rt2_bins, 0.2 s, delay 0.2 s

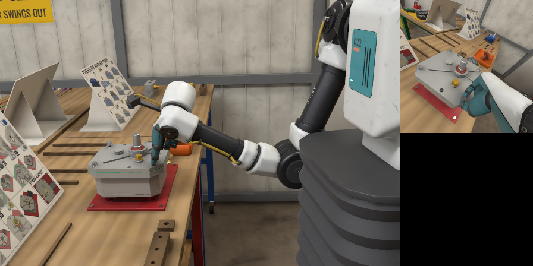R 454 -350 1019, 29 0 -96, 1 -100 0, 1, tips 16 36 124, 16 58 126, 7 45 63, -10 43 56, -22 42 51. Base. Camera 420 696 1442, -8 -94 -32, -99 10 -4

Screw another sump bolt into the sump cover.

0 127 128 128 128 128 127 254 127 117 132 126 140 133 128 128 128 128 128 128 128 128 128 128 128 128
